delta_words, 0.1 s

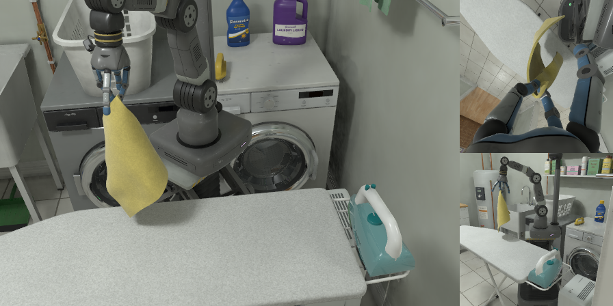R -286 549 932, -7 98 -16, 100 7 2, 0, tips 0 0 123, 75 0 121, 0 8 127, -75 0 122. Camera 1816, -2 61 79, 100 3 0

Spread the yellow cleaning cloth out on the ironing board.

R left 5 down 2 away 7 tipaway 1 ccw 9 tipleft 2t500515490i501500500m500473482r500500500
